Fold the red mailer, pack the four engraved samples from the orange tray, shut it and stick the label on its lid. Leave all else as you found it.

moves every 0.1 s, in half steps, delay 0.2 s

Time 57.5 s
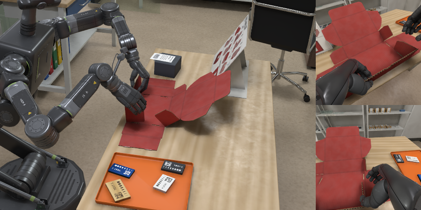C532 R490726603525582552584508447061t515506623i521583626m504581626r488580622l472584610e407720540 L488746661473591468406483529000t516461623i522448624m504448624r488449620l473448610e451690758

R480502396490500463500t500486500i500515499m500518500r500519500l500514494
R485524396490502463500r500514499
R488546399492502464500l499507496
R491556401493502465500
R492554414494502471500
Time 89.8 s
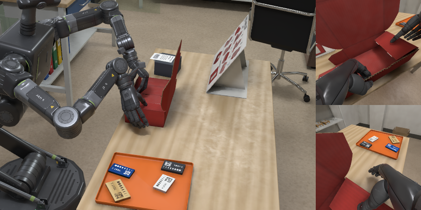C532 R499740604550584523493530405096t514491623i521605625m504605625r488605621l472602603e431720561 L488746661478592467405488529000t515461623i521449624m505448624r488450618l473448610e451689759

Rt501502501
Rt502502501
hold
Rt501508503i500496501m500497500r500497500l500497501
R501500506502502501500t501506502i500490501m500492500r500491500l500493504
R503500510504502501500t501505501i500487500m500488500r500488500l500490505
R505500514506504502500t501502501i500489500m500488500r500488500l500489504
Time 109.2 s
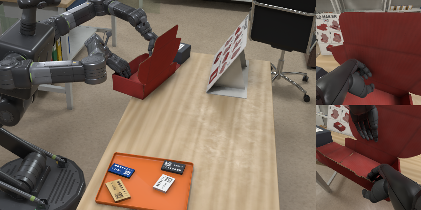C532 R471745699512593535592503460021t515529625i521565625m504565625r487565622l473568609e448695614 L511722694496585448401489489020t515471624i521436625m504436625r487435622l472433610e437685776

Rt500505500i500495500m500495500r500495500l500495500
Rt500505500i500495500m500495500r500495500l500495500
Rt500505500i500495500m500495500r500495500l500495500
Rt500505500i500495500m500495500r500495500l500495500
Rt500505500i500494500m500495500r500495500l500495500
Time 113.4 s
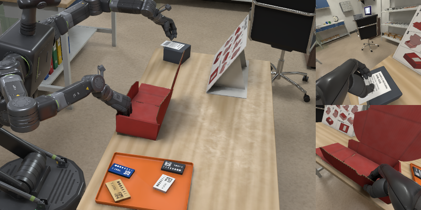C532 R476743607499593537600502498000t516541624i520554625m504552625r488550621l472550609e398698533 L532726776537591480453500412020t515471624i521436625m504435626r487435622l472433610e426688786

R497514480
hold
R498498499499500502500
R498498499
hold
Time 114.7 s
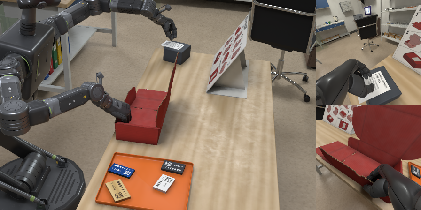C532 R476746604498593536600502500000t516541624i520554625m504552625r488550621l472550609e394699531 L532726775537591480453500412020t515471624i521436625m504435626r487435622l472433610e427688786

Lt500507502i500489501m500496500r500499500
Lt498528502i501467499m500483501r500488501l499495500
Lt499548494i500450490m500460496r499468499l499483499
Lt500551486i500448482m500447488r500449491l496459489
Lt501540480m500454484r500447482l496452479
Lt498522486i500482489l498462477
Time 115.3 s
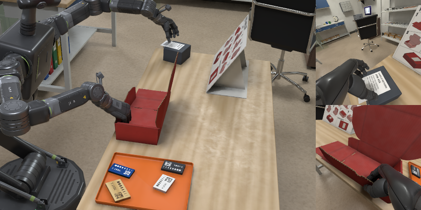C532 R476746604498593536600502500000t516541624i520554625m504552625r488550621l472550609e394699531 L532726775537591480453500412096t514521618i521381614m504390620r487395619l469405606e427688786

Lt501509492m500487491l501482484
Lt501503497r500495496l501492491
L500500497m500497498
L506514495l500498498
L516530492
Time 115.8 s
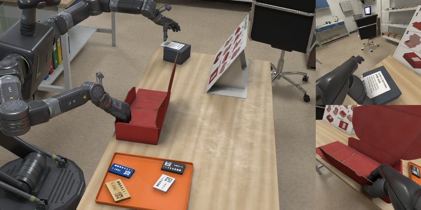C532 R476746604498593536600502500000t516541624i520554625m504552625r488550621l472550609e394699531 L532727775537591480453500412096t515536607i521370607m504370608r487370604l469375583e427688786

L520542487
L519542484
L518544486
L518542486
L518544489
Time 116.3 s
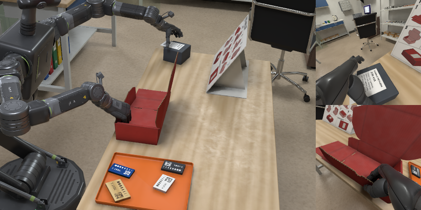C532 R476746604498593536600502500000t516541624i520554625m504552625r488550621l472550609e394699531 L537737772537591480453500412096t515536607i521370607m504369608r487370604l469375583e431691783

L517542490
L509526494
hold
L501510498
hold
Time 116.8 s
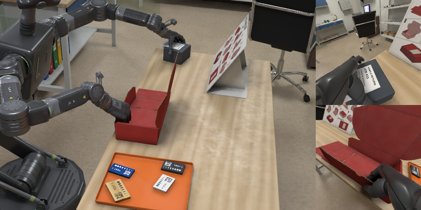C532 R475746604498593536600502500000t516541624i520554625m504552625r488550621l472550609e394699532 L540743771537591481454500411096t516537606i521370607m504369608r487370604l469374581e435693780

Ll501502503
L501504498i500506505m500506505r500505505l501502502
L504498498i500512510m500512510r500511509
L505492496i500513510m500513510r500511509
L506486495i500513509m500513509r500512509e504488495
L504486495t500497502i500502501m500500499r500506504l501501502
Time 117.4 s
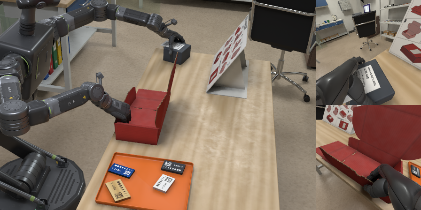C532 R475746604498593536600502500000t516541624i520554625m504552625r488550621l472550609e394699532 L540743771537591481454500411096t515536606i521380616m504379617r487379612l469374582e435693780

L501490496t500494504i500500499m500498497r501500500l500501502
Lt500494505i500501500m500498498r501501500l500501502
Lt500494505i500503501m500502501r501501500l500501501
Lt500495504r500501500l500501501
Lt500496503i500503502
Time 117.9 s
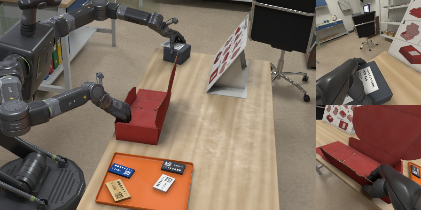C532 R476746604498593536600502500000t516541624i520554625m504552625r488550621l472550609e394699531 L541741770537591480453500412096t515531611i521384617m504382618r487382615l470378587e435692779

Lt500496503i500504502m500501501l500499499
Rt501536480 Lt500495503m500501501
Lt500494503i500506502m500502501
Lt500493503i500507503m500504501l500501501
Lt500493503i500509504m500505502
Lt500493503i500509504
Lt500492504i499511505m500504503l500499499
Lt499490504i499512505m500505502
Lt500489504i499513505m500506502
L496498495t500487504i499515505m500507502l500501501
L494498488t500487505
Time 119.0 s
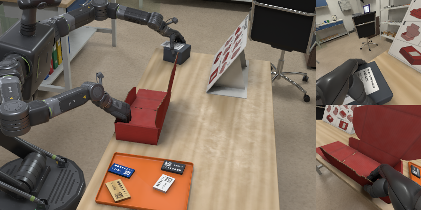C532 R476746604498593536600502500000t516541624i520554625m504552625r488550621l472550609e394699531 L541741771537591481454500411096t515520618i521386620m504387621r487382614l470377585e435692779

L491500478500498500500
R498498499 L487500463i499516506
L482500447499496502500i499516506m500509502r500501501l500499499
L479500434499496502500t501488503i499517506m500509502r500501501
L476502425499496502500t501490503r500502501
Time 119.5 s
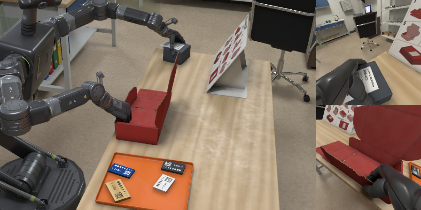C532 R476746605498593536600503500000t516541624i520554625m504552625r488550621l472550609e394699531 L540741768538591482456501410096t515515620i522382618m504383621r488380613l470377586e435691779

L478502426500496500500r500503501l500501501
L478500426500496500500
L477500423499496502500r500503501e517488480
L479500422499496502500r500502501l500499499
L477500423500496500500
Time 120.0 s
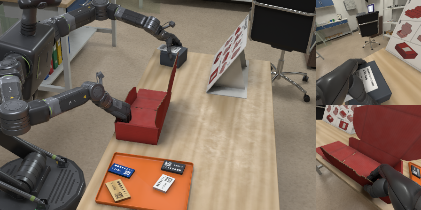C532 R476746604498593536600503500000t516541624i520554625m504552625r488550621l472550609e394699531 L535741754539591484461500408096t514515620i522381617m504383621r488380613l470378586e437690777

L476502425500496500500r500502501
L475502426499496502500l500501501
L475502429499496502500
L477502430499496502500r500502501
L479502432499496502500l500499499
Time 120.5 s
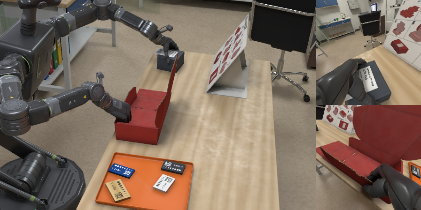C532 R476746604498593536600503500000t516541624i520554625m504552625r488550621l472550609e394699531 L531741743540591486465501406096t515514620i523381617m504382620r488379612l470377586e440689773

L483502440e519490474
L485502446499500502500e518492476
L488502459499500502500l500501501
hold
hold
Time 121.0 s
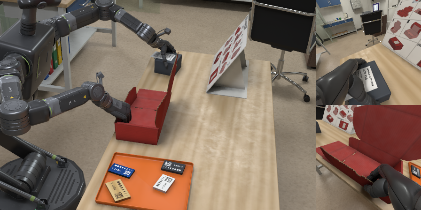C532 R476746604498593536600503500000t516541624i520554625m504552625r488550621l472550609e394699531 L528741734540591487468501405096t515514620i523381617m504382620r488378612l470377586e443688769

Ll500499499
hold
R498500499502502504500 L496502485t500495501i499509504m500506501r500501501
R498502499503504510500 L497500488t500501500i500500501m500501500r500500501l500501501
R500504497502506514500 L496498489i500499499m500499499r500499499l500501500
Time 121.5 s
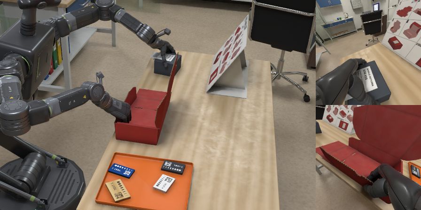C532 R476746604497593536600503500000t515541624i520554625m504552625r488550621l472550609e394699531 L528741733540591487468501405096t515514620i523381617m504382620r488378612l470376585e444688769

R500506497501506516500 L498496493t500503499i500500499m500499499r500499499l500500499
R501506498502506517500 L500496497t500503498i500499498m500499499r500499498
R501508498502508517500 L500496500t500504498i500497497m500499498r500498498
R500510497502506514500 L502480501t500511493i499494492m500492491r500493494l500499499
L502452501t500516490i499490488m500491490
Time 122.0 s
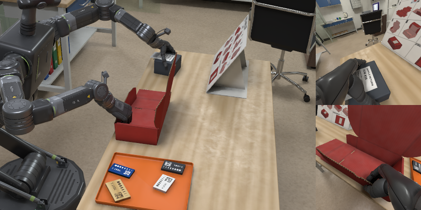C532 R476746604488591539599516494000t515540624i520553625m504553625r488551622l472550609e398699533 L528740733539591487468500405096t515518618i523377615m504378618r488375609l470377585e444688769

L500428500t500515490i499493489m500492491
L494420498i499497495m500497496l500499499
L493428480497510500500t501504496i499501501e495470496
Re502496501 L493444450494528501500e495474496
L492464420493542502500l500500501e498484496
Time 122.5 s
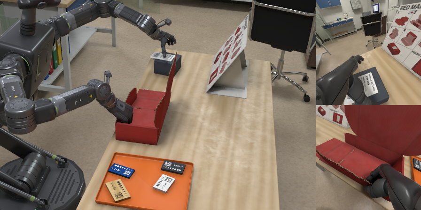C532 R476746604487591539598517494000t515540624i520553625m504553625r488551622l472550609e399698533 L528725732539591485466499406096t515535608i521369605m504370608r488369605l469375583e442682769

L492478404490550503500e505498494
L492490397489554504500e507500490
L492490394488556503500
Ri499480490m501493497r500494497 L490488390488554503500
L486496388488554503500l500500499
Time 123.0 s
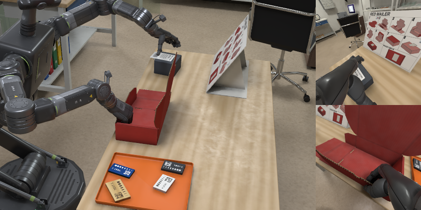C532 R476746604487591539598517494000t515540624i520553625m504553625r488551622l472550609e399697533 L525720709526590464431491428096t515536607i521370607m504370608r488369605l469375584e443680767

L488496386488554503500
L492494390488554503500e526510465
L496490392488554503500e529510457
L497490393488554503500e531514451
L496490415489544502500e524510458
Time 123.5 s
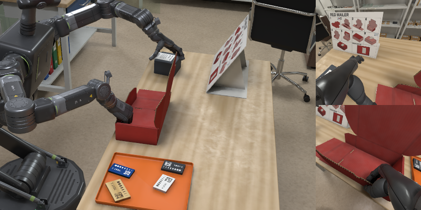C532 R476746604487591539598517494000t515540624i520553625m504553625r487551621l472550609e399698533 L522719681502586449407483468096t515536607i521370607m504370608r488369605l469375583e449683759

L496496455e512506477
hold
hold
hold
hold
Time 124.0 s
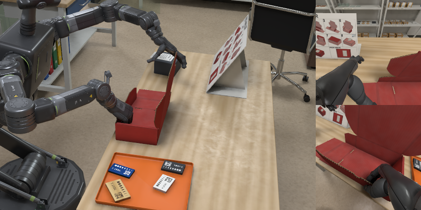C532 R476746604487591539598517494000t515540624i520553625m504553625r487551621l472550609e399698533 L522718669491583446403481488096t515536607i521370607m504370608r488369605l469375583e452685754

hold
L499498502
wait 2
L499498502i500501501
Lt500495505i500506507m500503504r500501501l500500501
Lt500488511i500515513m500511510r500507506
Lt500480514i500519514m500515513r499511510l501508510
Lt500481512i500518511m500516512r500521515l502517517
Li500512506m500512508r500516511
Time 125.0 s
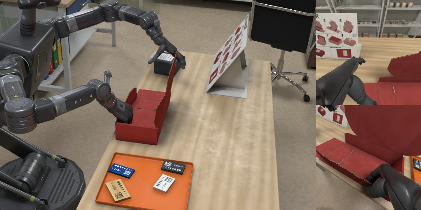C532 R476746604487591539598517494000t515540624i520553625m504553625r487551621l472550609e399698533 L522718670491583445403481487096t515526616i521382618m504378617r488375610l469376585e452685754

Lm500510505r500512507
Lr500506502l501506504
Lr500503501l501504503
L506506499499500502500t500494501i500505501m500506500r500506500l501507504
L518518499t500490501r500506500
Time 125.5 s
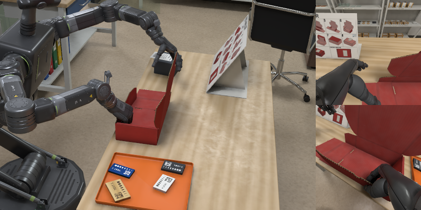C532 R476746604487591539598517494000t515540624i520553625m504553625r487551621l472550609e399698533 L522718670491583445403481487096t515513623i521394624m504393625r488393621l472394601e452685754

L530528497500498503500t500491501i500505501m500505500l500504502
L534528498500496503500t499492500i500506500m500505500r500506500l499504502
L533528499499496504500t499493500m500505500r500506500l499505502
L530528500498496503500t500493500i500504500m500505500r500506500l499505502
L529526501499496502500t500493500i500505500m500505500r500506500l500506502
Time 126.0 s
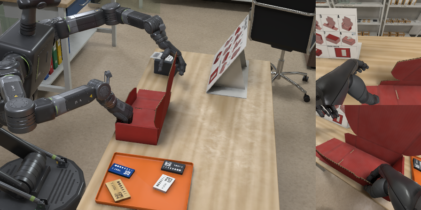C532 R476746604487591539598517494000t515540624i520553625m504553625r487551621l472550609e399698533 L528724669490583445403478486082t515500624i521404625m504401625r488402621l473406607e455688749

L528526499500494503500t500493500i500505500m500505500r500506500l500505501
L525526496t500494500m500505500r500506500
L520532490t500494500i501505500m500505500r500506500l499500499
L510534483500498500500t500495500i501505500m500505500r500506500l499498499
L501534476t500495500i500505500m500505500r500505500l499497498
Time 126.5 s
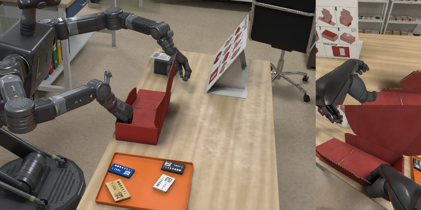C532 R476746604487591539598517494000t515540624i520553625m504553625r487551621l472550609e399698533 L535731668489582444404476483066t515490624i521410625m504409625r488411621l474417611e458692744

L494534471t500496500i500505500m500505500r500505500l499497498
L493532472t500496500i500505500m500505500r500505500l499492498e506508482
L494526478t500497500i500505500m500505500r500505500
L497512488t500497500i500505500m500505500r500505500
Lt500497500i500505500m500505500r500505500
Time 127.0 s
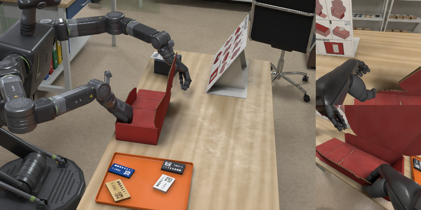C532 R476746604487591539598517494000t515540624i520553625m504553625r487551621l472550609e399698533 L535740662490582444405476482052t515484624i521418625m504416625r488419621l473412610e459695740

Lt500497500i500505500m500505500r500505500
Lt500497500i500505500m500505500r500505500
Rt502537479i499481491m500493497 Lt500497500i500505500m500505500r500504500
L498498493i500505500m499505500r500504500
L496500472t500497500i500505500m499505500r500504500
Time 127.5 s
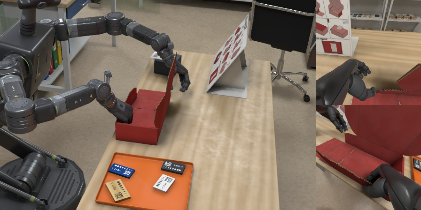C532 R476746604487591539598517494000t515540624i520553625m504553625r487551621l472550609e399698533 L535740662490582444405476482040t515480624i521426625m505424625r488427621l473410609e459695739

L490502453i500505500m500505500r500504500
L479504447t500497500i500505500m500505500r500504500
L465508459t500498501i500505500m500505500r500504500
L446514479t501500501i500505500m500505500r500504500
L432520494t501501501i500505500m500505500r500504500e491492538
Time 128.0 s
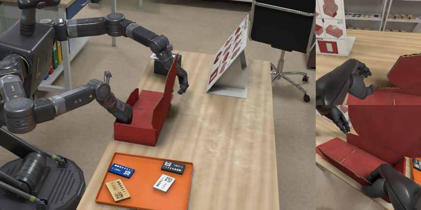C532 R476746603487591539598517493000t515540624i520553625m504552625r487550621l472550609e398698533 L532740653490582444405476482024t514472623i521434625m504432625r488433621l473410609e460695735

L424520491t500501501i500505500m500505500r500504500e491490536
L426514475i500505500m500505500r500504500e494488518
L434510461t498501501i500505500m500505500r500504500
L444498451500500500500t499504500i500501500m500505500r500504500
L451498441t500499500i500502499m500500499r500506500
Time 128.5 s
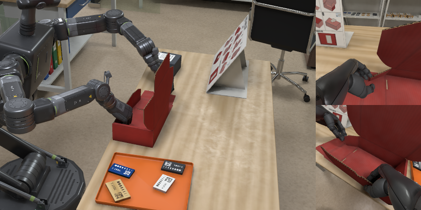C532 R476746603487591539598518493000t515540624i520553625m504552625r487549621l472550609e398698533 L516742649490582444405476482018t516472624i521440626m504439625r488439621l473410609e459693741

L465498434t501487497i500507498m500501499
Ri499480490 L482500427t501490498i500505498m500499499e512496434
L502502427t500494499i500503499e511498426
L523502432t500497499i500502499m500501500r499499500
L533500445t500497499i500501500m500502500
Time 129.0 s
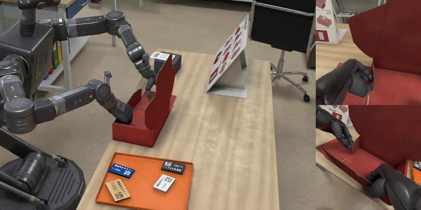C532 R476747603487591539598517493000t515540624i521553625m504552625r487549621l472550609e399698533 L509743632490582444405476482007t516465623i521446624m504441624r488445621l472410609e461692728

L525498469t500496499i500502500
L505488496t500495499m500502500r500499500
L485454524t500495499i500502500m500502500
L465428547t500495498i500503499m500502499
L443436567t501494498m500503499e486458582
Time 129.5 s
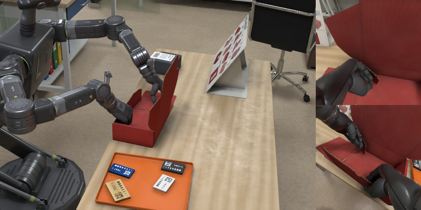C532 R476747603487591539598518493000t516540624i521553625m504552625r487549621l472550609e399698533 L512740626490582444405476482000t516460622i521448624m504443624r487443621l472410609e461692721

L425464581t501494498i499504498e481466596
L417486588t499507503i500495502m500499502l500503500e476478599
L416494590t499505503l500504500e472490599
L416494590l500504500e466492597
L417496588t500498500i500502500m500501500l500506500e461494593
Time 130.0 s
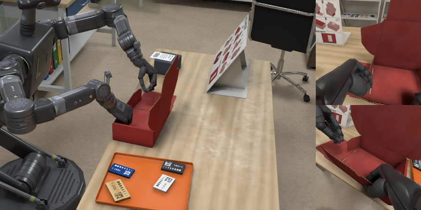C532 R476747603487591539598517493000t516540624i521553625m504552625r487549621l472550609e399698533 L496731644490582444405476482003t515463623i521445625m504444625r487443621l472413609e456684744

L421510579t502483494i499510496m500505498l500511500
L435530564t500499501i500499500m500499500l500503500
L461554536l500519500
L493564512m500497501l500515500
L532552497i500499500
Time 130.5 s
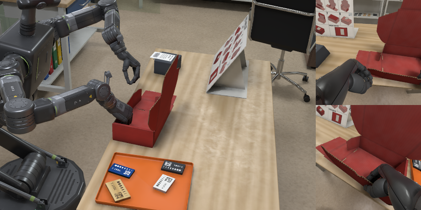C532 R476747603487591539598517493000t516541624i521553625m504552625r487549621l472550609e399698533 L479736661490582444405476482000t515460624i521445625m504445625r487443621l472423610e449687762

R496508505 L561526485l501508499e516512475
L569506471l501505500e521500461
L561498455e528498446
L551496441e531500431
L538494429e531500425
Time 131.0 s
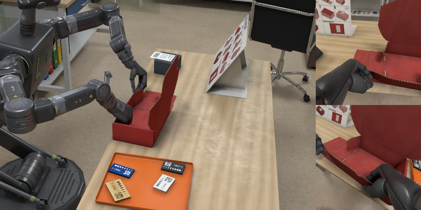C532 R476747603487591539598517493000t516541624i521553625m504552625r487549621l472550609e399698533 L492743656489582444405476482004t515462625i521444625m504444625r487443621l472441609e453690755

Rm501495498r501497499 L520494420e527498420
L497500420e522500427
L475502426i501499501e516498435
L466504442t502501500
L474502468
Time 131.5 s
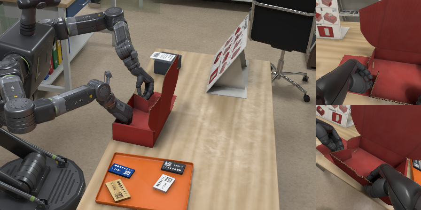C532 R476747603487591539598517493000t516541624i521553625m504552625r487549621l472550609e399698533 L495743637489582444405476482002t514461624i521444625m504444625r487443621l473441609e459690737

Lt502503500
L496500502t501503500
Lt500503500
L499498502t500505500m500499500r500499500l500499500
L503476510t499511500i499494499m500493500r500494500l500493500
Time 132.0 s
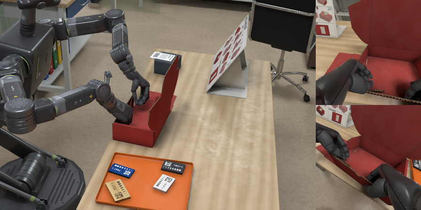C532 R476747603487591539598517493000t516541624i521553625m504552625r487549621l472550609e399698533 L492743633490582444405476482003t516461624i522443626m504444625r487443621l473441609e460690733

L513444522t499518500i499488499m500488500r500490500l500492500
L522424541499500494500t499524500i500483500m500486500r500485500l500488500
L529426559500500487500t499528498i500482500m500485500r500483500l499484500e482466551
L525440581498502476500t500521499i500482500m500483500r500481500l499479500e473474577
L520452600497502468500t500513500i500482500m500482500r500482500l500483500e464488595
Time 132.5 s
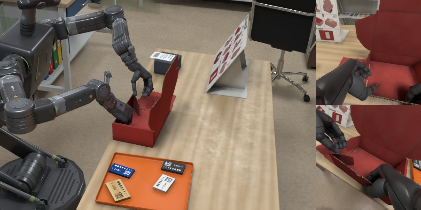C532 R476747603487591539598517493000t516540624i521553625m504552625r487549621l472550609e399698533 L497730641494583444403481482050t515490623i521424625m504426625r487425621l472425610e458685739

L519464612497502463500t500510501i500482500m500480500r500482500l501486497e455504611
L522470614497502460500t500511501i500482500m500480500r500483500l501487495e449516609
L525494611496502462500t500511500i500486499m500483500r500485500l500488495e445534604
L523522607495500464500t500508499i500492499r500490500e443552597
L524546602493498465500l500494497e444566583
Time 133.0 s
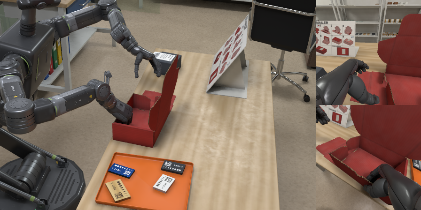C532 R476747603487591539598517493000t516541624i521553625m504552625r487549621l472550609e399698533 L503723665517580442402509484094t515507624i521398625m504399626r487400622l472402605e446686765

L525558594493498465500e443574573
L528562593492498464500l500498499e441576563
L527564595492498464500e437572558
L518546573495498474500e451552539
L507522538
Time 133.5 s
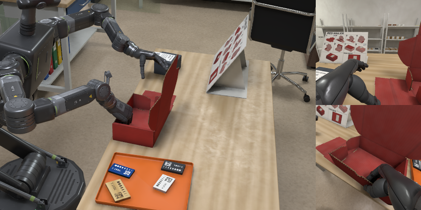C532 R476747603487591539598517493000t516540624i521553625m504552625r487549621l472550609e399698533 L511738691542566438410539481096t515511623i521396625m504395625r487395622l472396603e432703783

hold
hold
hold
hold
R499490502503502512500 L511512488500504500500
R503474500506502522500 L522524477500510500500
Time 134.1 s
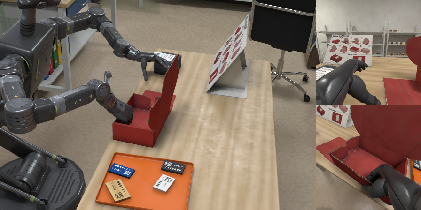C532 R476747604487591539598517493000t516541624i521553625m504552625r487549621l472550609e399698533 L512739693544565438411541481096t515511623i521396625m504395625r487395622l472396603e429706785

R511458498509502529500 L529534467500512500500
R514456498509500529500 L528532466500512500500
R508468499506500522500 L519524462500508500500
L509516462500506500500
Rt502537478i498479489 L497506460
